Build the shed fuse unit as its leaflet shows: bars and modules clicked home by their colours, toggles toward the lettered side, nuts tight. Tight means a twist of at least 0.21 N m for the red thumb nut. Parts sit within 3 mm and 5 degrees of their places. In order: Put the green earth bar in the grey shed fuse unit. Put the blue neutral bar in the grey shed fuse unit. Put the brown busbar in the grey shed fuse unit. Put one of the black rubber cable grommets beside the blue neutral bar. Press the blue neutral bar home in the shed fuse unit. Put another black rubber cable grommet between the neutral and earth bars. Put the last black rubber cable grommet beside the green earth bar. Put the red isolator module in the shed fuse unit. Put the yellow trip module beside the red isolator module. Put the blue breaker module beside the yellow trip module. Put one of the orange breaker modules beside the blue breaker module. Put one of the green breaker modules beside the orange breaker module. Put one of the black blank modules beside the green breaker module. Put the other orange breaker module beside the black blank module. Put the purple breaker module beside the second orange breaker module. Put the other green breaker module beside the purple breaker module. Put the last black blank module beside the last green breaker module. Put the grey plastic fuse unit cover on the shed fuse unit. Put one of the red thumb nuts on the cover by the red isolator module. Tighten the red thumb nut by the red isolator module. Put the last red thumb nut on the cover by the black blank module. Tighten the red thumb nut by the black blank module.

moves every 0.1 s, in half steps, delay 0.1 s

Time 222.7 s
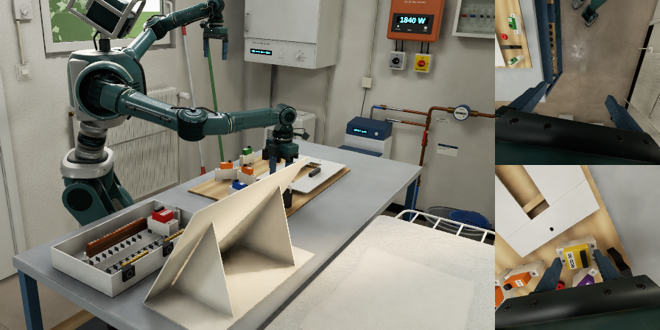C520 R531642607499600502562502421060e464589577 L468563763498600499430499571110e400535780

R500514500
R500506500
hold
R500500500500502500472
hold
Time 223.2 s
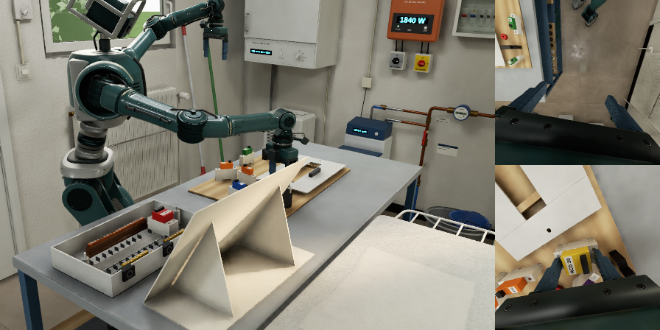C520 R531645607500600501562501421061e464590577 L468563763498600499430499571110e400535780

hold
hold
hold
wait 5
R499494498
R499482498
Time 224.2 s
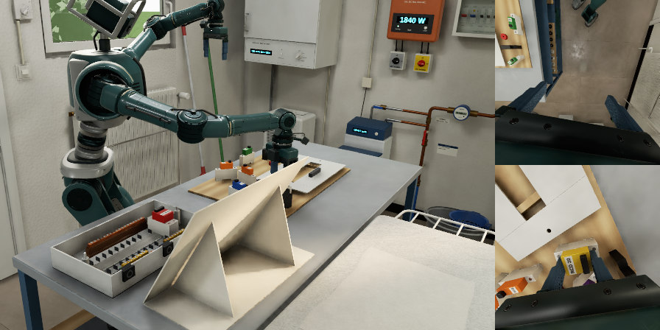C520 R531645607499600501561501421045e464590577 L468563763498600499430499571110e400535780

R500460500
R501442502
R500430500
R499426498
R493436494500506500500
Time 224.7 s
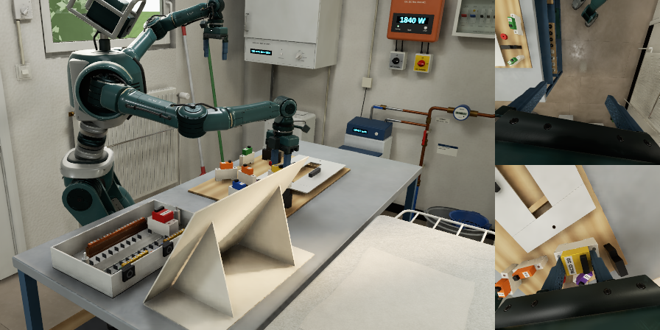C520 R531631606500600501561501421045e464584576 L468563763498600499430499571110e400535780

R484452487500514500500
R474474478500524500500
R465488470500532500500
R459498464500536500500
R457498461500538500500
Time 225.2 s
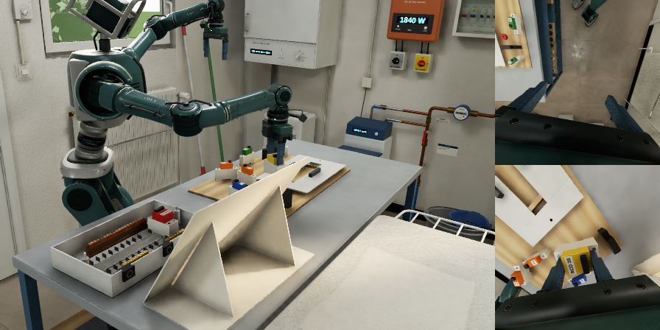C520 R524624600501600501542501409045e460583566 L468563763498600499430499572110e400535780

R457498461500538500500
R456498463501538502500
R458498462501538502500
R458500462500538500500
R457500461500538500500
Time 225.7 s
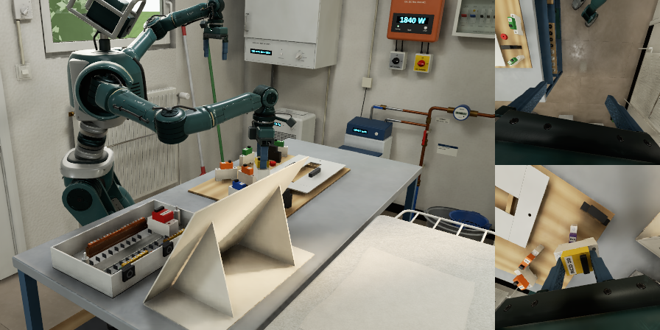C520 R514624591501600501508501400045e450584553 L468563763498600499430499571110e400535780

R457498461500538500500
R457498461500538500500
R456498463501538502500
R458498462501538502500
R458498462498538501500
